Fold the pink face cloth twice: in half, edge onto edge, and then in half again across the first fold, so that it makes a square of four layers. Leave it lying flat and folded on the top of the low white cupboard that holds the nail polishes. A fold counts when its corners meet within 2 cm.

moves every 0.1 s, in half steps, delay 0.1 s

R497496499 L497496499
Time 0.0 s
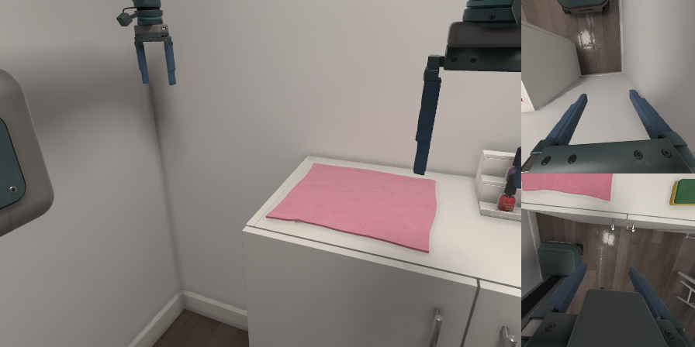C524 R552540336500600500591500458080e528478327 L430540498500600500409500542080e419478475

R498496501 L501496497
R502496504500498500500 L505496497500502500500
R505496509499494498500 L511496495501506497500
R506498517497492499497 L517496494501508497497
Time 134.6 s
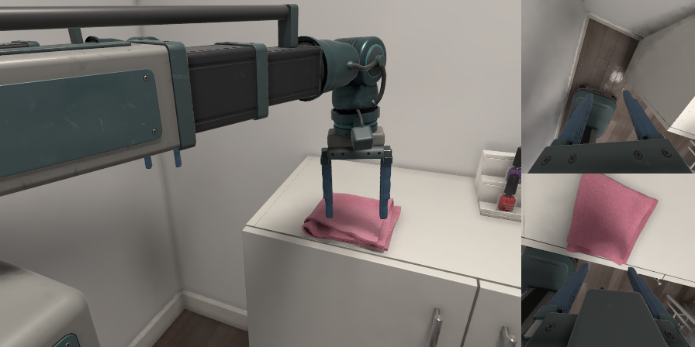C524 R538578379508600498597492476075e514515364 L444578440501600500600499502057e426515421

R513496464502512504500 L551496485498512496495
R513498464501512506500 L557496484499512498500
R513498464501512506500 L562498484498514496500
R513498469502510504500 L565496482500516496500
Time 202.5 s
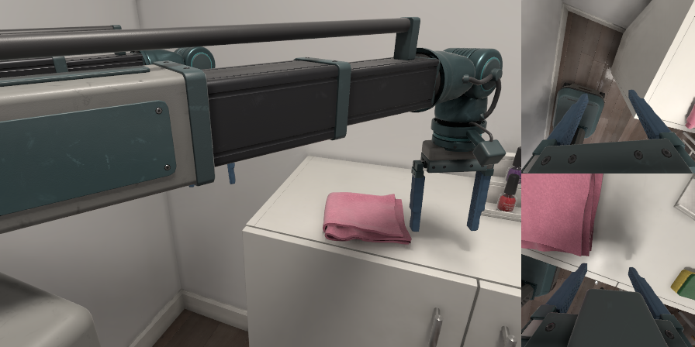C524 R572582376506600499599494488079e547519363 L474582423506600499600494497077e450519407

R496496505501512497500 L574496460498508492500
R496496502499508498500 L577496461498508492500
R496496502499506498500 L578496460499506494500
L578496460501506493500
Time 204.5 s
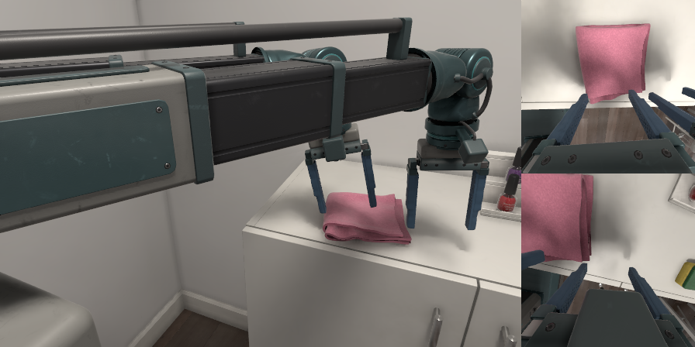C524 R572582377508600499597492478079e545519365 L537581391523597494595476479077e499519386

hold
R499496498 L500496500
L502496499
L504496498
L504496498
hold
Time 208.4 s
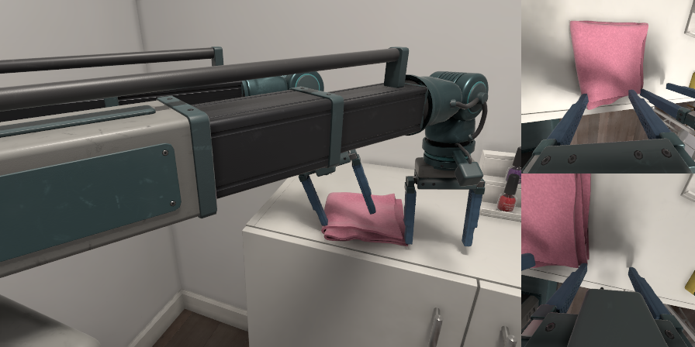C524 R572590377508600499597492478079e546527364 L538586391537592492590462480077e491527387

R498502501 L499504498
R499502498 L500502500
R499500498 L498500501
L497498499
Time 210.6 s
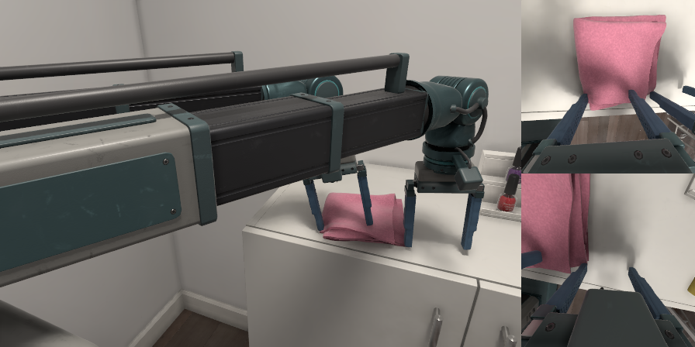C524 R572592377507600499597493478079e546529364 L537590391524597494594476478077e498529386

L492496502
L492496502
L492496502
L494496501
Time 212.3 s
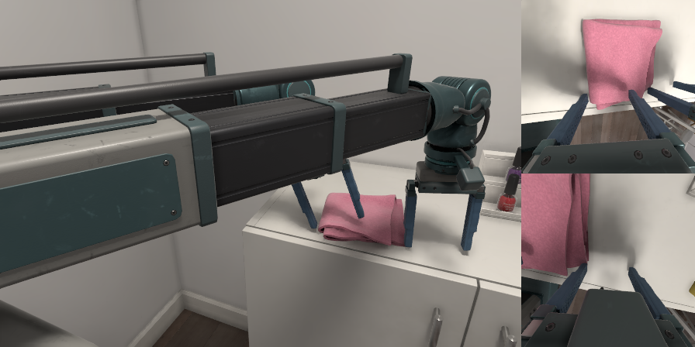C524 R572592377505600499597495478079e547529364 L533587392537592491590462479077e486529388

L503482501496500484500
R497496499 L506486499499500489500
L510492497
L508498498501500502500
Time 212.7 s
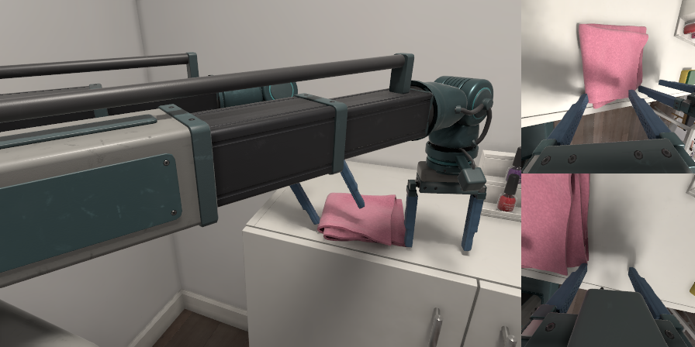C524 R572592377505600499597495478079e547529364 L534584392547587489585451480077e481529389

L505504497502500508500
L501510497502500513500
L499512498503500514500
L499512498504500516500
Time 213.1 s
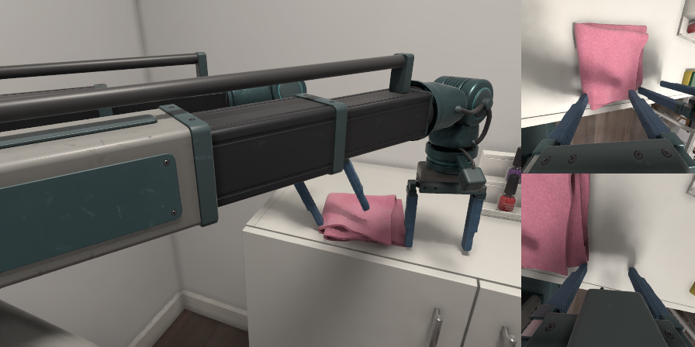C524 R572592377505600499597495478079e547529364 L536586392543590490587456479077e486529388

L497510499504500516500
L497510499504500516500
L497508499503500514500
L497506499504500512500
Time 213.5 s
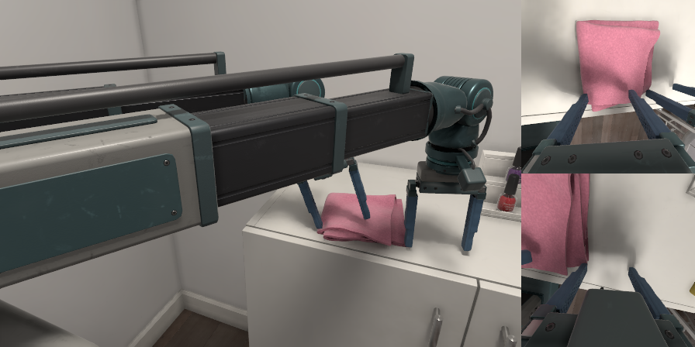C524 R572592377505600499597495478079e547529364 L536589392532595492592468478077e493529387

L497502499503500510500
L497500499501500506500
hold
L497498499501500502500
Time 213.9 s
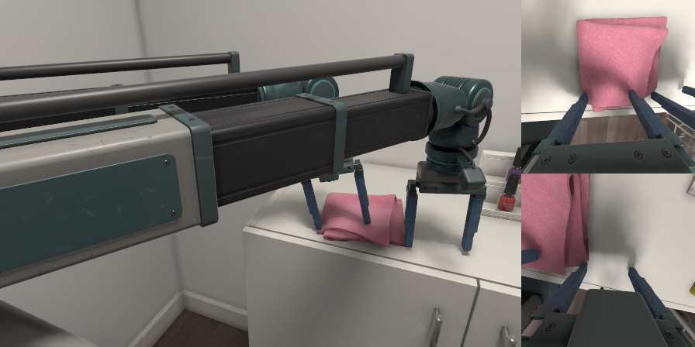C524 R572592377505600499597495478079e547529364 L536590392524597494594475478077e497529387

hold
hold
R497496499498500501500 L500498500501500502500
L500500500503498505500
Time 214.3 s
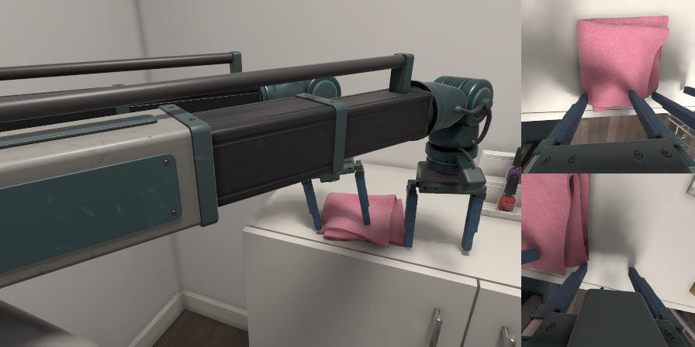C524 R572592377505600499597495478079e547529364 L536590392523597494595476478077e497529386

L500500500503498505500
L498498501502500504500
L496498500
L496498500501500502500
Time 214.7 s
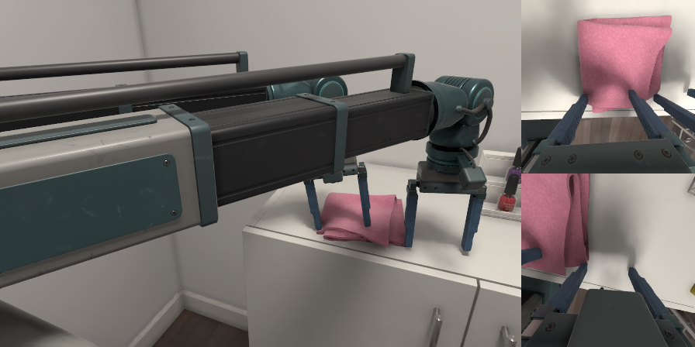C524 R572592377504600499597496478078e548529365 L536591392519598496596480478077e500529386

L494498501
L494496501
L491496500
L493496499
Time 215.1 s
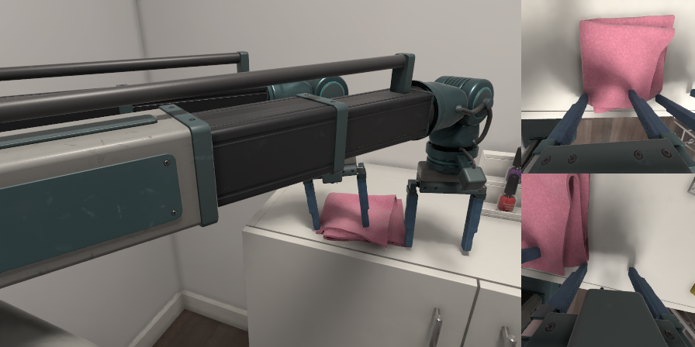C524 R572592377504600499597496478078e548529365 L535591392518598497596481478077e500529386

hold
hold
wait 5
L497492499496500488500
L496484500494500479500
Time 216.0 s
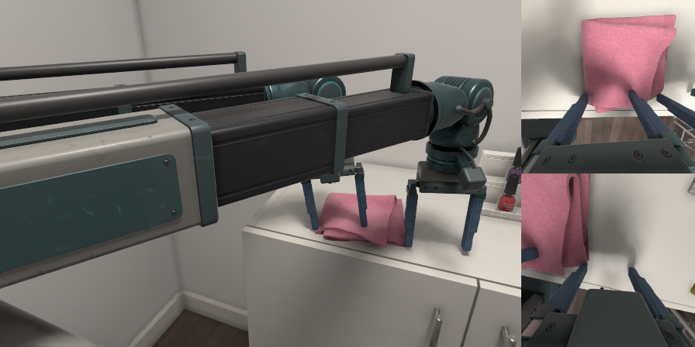C524 R572592377504600499597496478078e548529365 L534591392518598496596481478077e499529386

L496482500493500477500
L498480501495500478500
L502484499495500482500
L502488499497500490500
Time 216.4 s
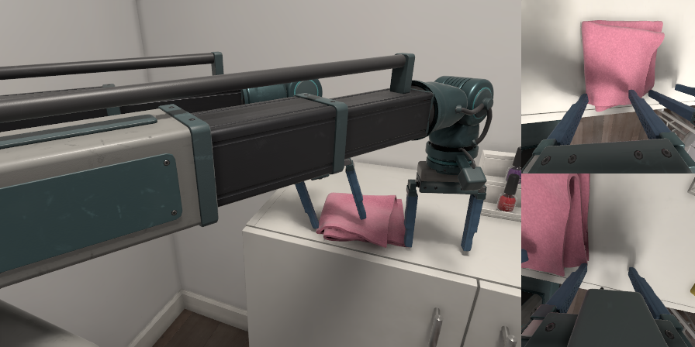C524 R572592377504600499597496478078e548529365 L534588393534594492591465479077e489529388

L504494498
L504498498501500502500
L503504496502500508500
R497496499500500500500 L501508497503500514500
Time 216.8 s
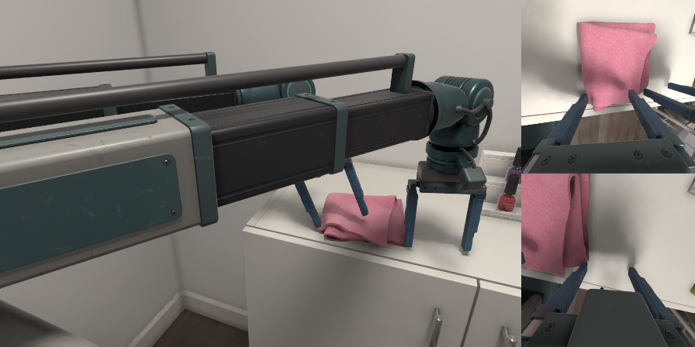C524 R572592377504600499597496478079e548529365 L535587392537592491590462480077e489529388

R497496499501500502500 L499510498505500518500
R497496499502500504500 L500510500505500518500
R497496499503500505500 L500506500504500516500
R497496499501500506500 L498504501505502513500
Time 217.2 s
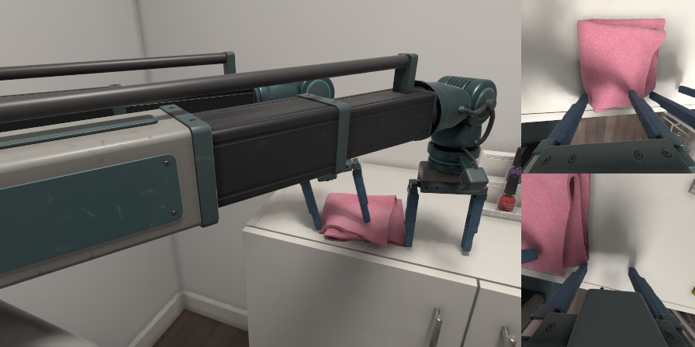C524 R572592377502600499597498477078e549529364 L536590392526596494594474479077e496529387

L497500499
L497496499501500502500
L497496499
hold
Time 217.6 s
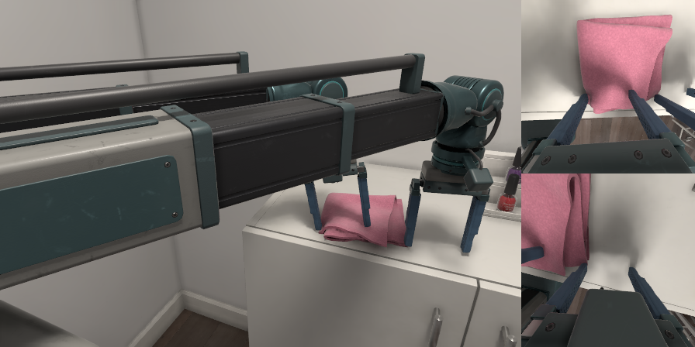C524 R572592377499600500597501477079e550529364 L536591392519598495595480478077e500529386

R500496500
hold
R497498499 L497498499
R497500499 L497500499
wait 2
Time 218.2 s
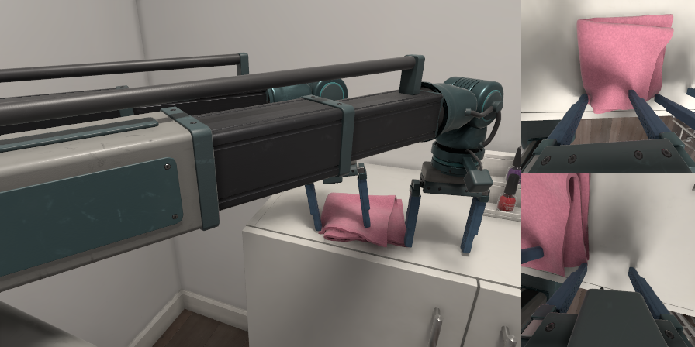C524 R572593377499600500597501477079e551530364 L536591392519598496595480478076e500530386

L496496500
L494496501
L494496501
L494496501
L492496502
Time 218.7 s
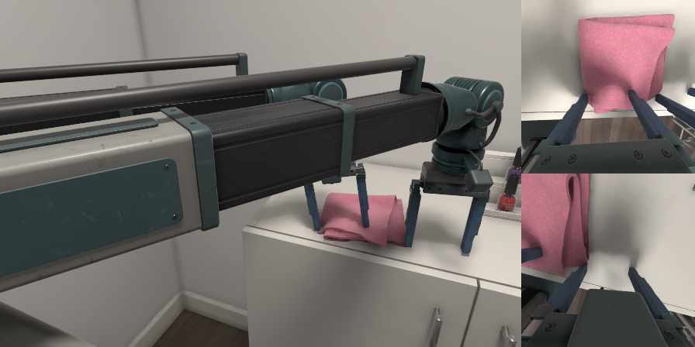C524 R572593377499600500597501477079e551530364 L535591392519598495595480478076e500530386

L492496502
L492496502
L492496502
hold
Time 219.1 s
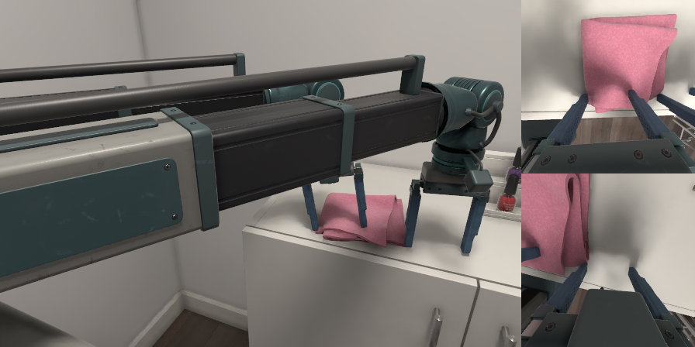C524 R572593377499600500597501477079e551530364 L534591393519598495595480478076e498530386

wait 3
R500496500
R502496499
R504496498
R503496496
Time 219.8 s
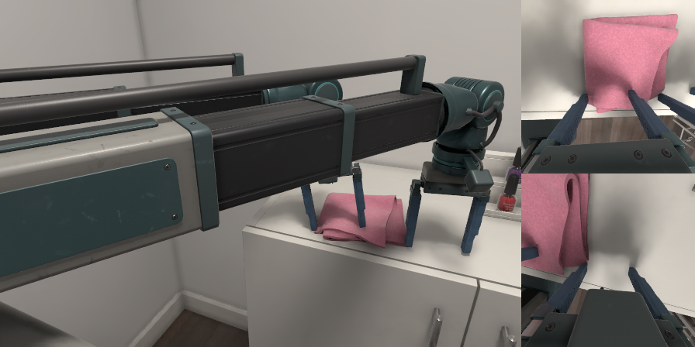C524 R572593377499600500597501478079e551530364 L534591393519598495595480478076e498530386

R503496496
hold
R502496499
R502496499
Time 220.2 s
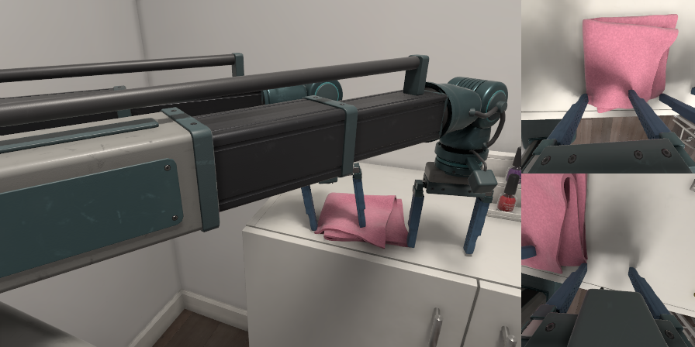C524 R573593376499600500597501478079e552530364 L534591393519598495595480478076e498530386

R502496499
hold
hold
R499496498495500507500
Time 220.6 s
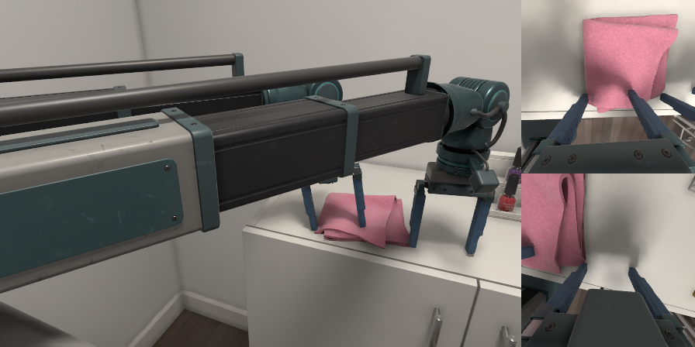C524 R574593376499600500597501478079e552530364 L534591393519598495595480478076e498530386

R499494498488500515500
R500492500482500518500
R499488498481500519500
R495484498481500519500
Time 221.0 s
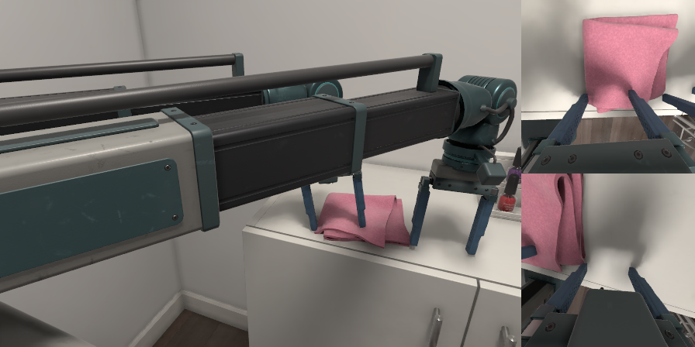C524 R574592376490599492597508477079e558530369 L534591393519598495595480478076e498530386

R490484503483498515500
R483488506489498510500
R478492509
R479496511502500499500
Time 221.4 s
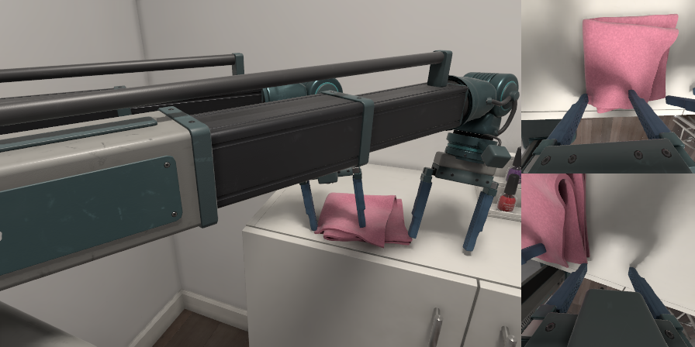C524 R572590377479596480596516476079e564530376 L534591393519598495596480478076e498530386

R481500512506502495500
R488504508511502490500
R495504503512500489500
R499504498512500489500
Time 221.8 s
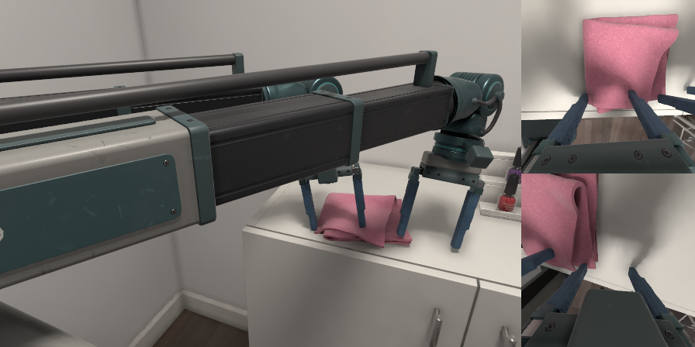C524 R569591379482597484596514476079e559530376 L534591393519598495596480478076e498530386

R500502500512500489500
R498500501511500490500
R499498498507500492500
R499498498
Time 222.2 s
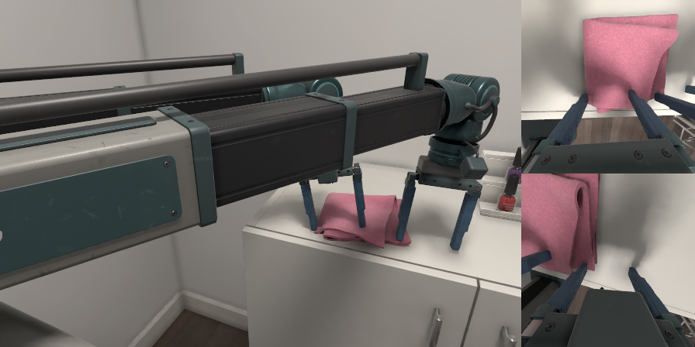C524 R569592379489599493597509477079e554530371 L534591393519598495596480478076e498530386

hold
hold
R497498499501500497500
R497498499504500494500
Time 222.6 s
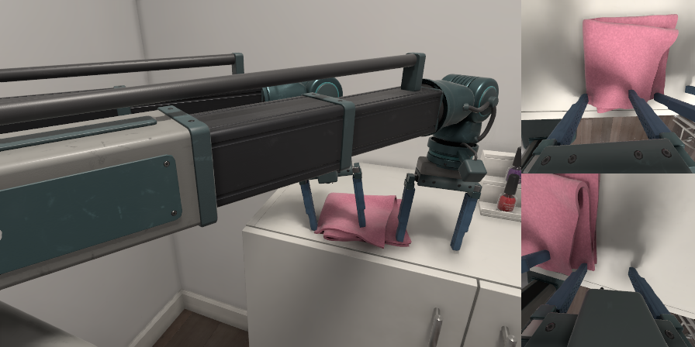C524 R569592379491599494597507478079e553530370 L534591393519598495596480478077e498530386

R497498499504500494500
R499498498504500494500
hold
hold
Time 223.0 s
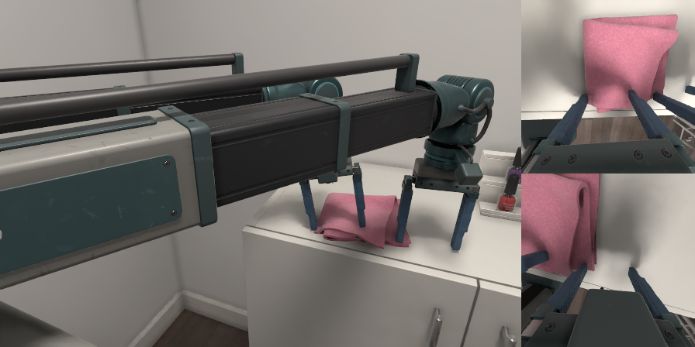C524 R569592379495600497597504478079e550530368 L534591393519598495595480478077e498530386

hold
R502496499
R504496500
hold
R502498499
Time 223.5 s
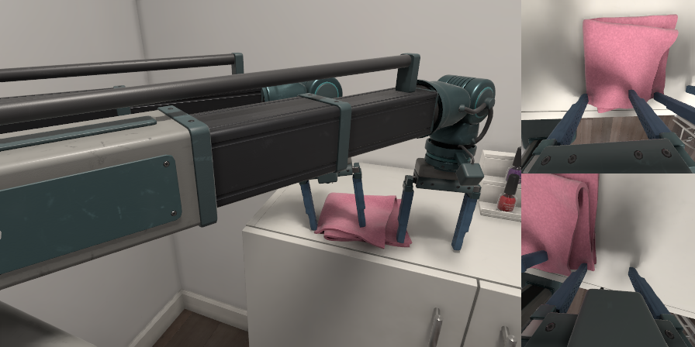C524 R570592379495600497597504478079e551530368 L534591393519598495595480478077e498530386

R504498500
R504498500
R504498498
R504496498
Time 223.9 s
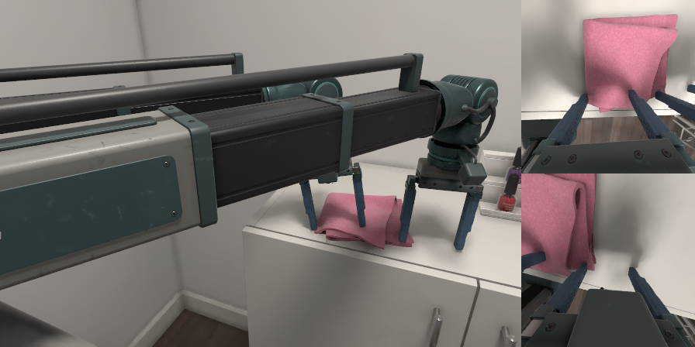C524 R571592379495600497597504478079e552530368 L534591393519598495595480478077e498530386

hold
hold
hold
R502498499
R504498498499502498500
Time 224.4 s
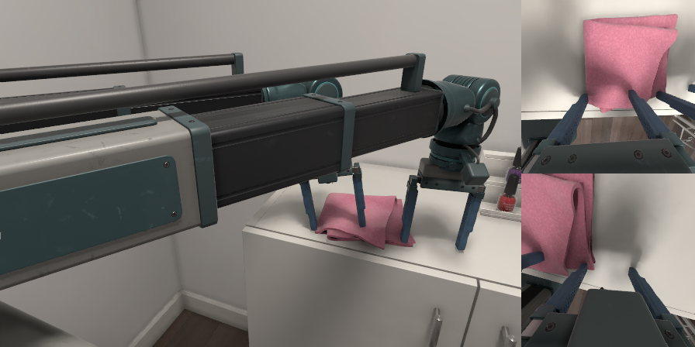C524 R571592379495600497597504478079e552530368 L534591393519598495595480478077e498530386

R503498496
R503496496
R504496498
R504498498
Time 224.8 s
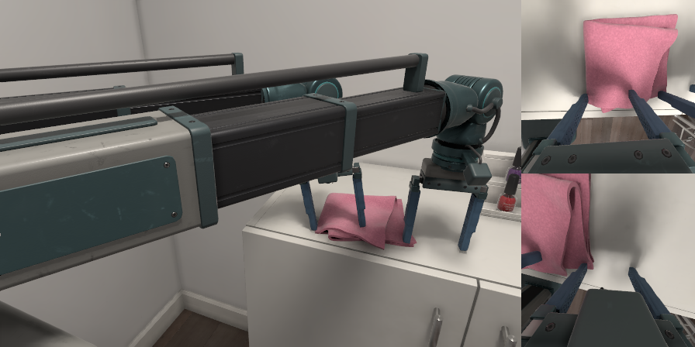C524 R572592379495600497597504477079e553530368 L534591393519598495595480478077e498530386

hold
R501496497
R501496497
hold
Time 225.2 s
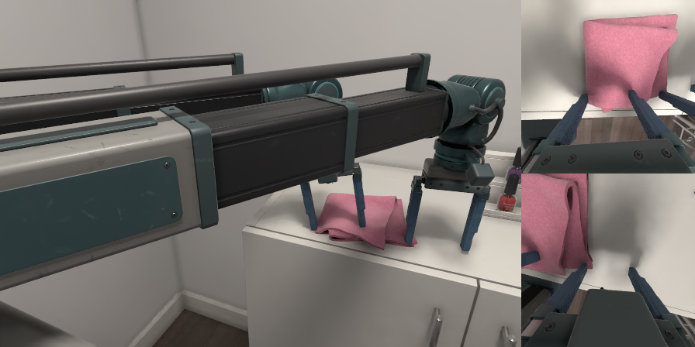C524 R573592378495600497597504477079e554530368 L534591393519598495595480478077e498530386

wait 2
R500492500 L497492499
R500478500e500482500 L497478499e501482502
R497462499e500466500 L497462499e501466502
R497452499e498458501 L497452499e501458502
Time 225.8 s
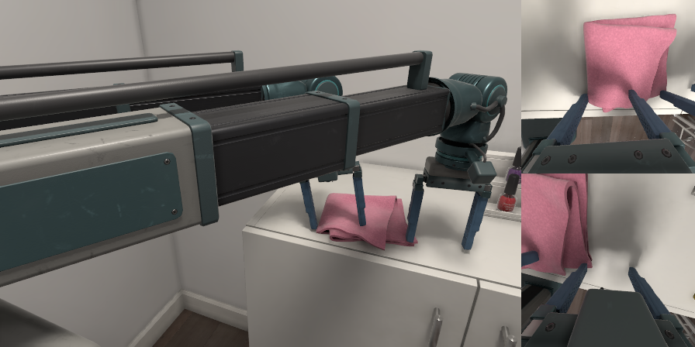C524 R573591378496600496597503477079e554528368 L534590393519598495595480478077e498528386

R497454499e500460500 L497456499e501460502
R497468499e500472500 L498468501e501472502
hold
hold
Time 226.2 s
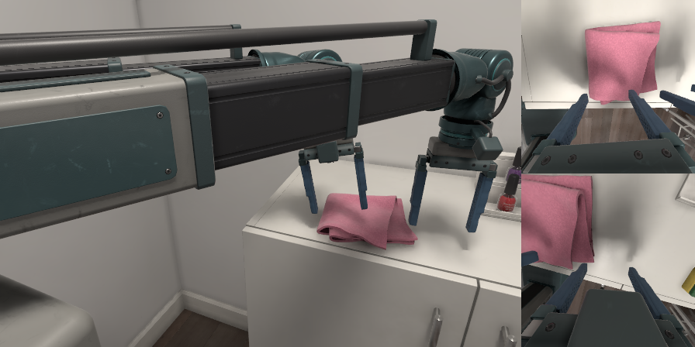C524 R573583378496600496597503477079e554520368 L534581393519598495595480478077e498520386

L494498501500500500503
L487496505500498500500
L478496509499498503500
L469496514499498503500
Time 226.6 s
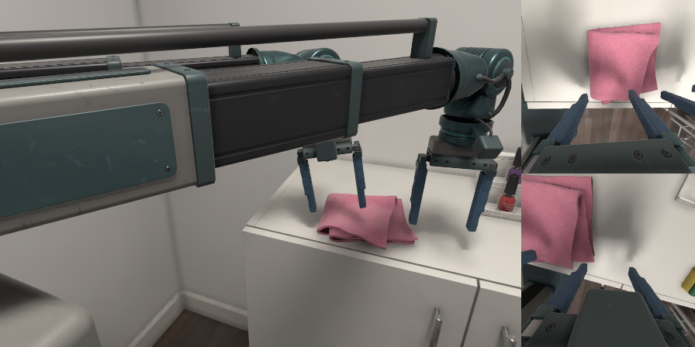C524 R573583378496600496597503477079e554520368 L533581393519598495596480478077e497520387

R496494500500498500500 L460496518501496502500
R491494500 L450496521501496502500
R485496501501496497500 L444498527500494504500
R481496503501492497474 L439498529500494504500
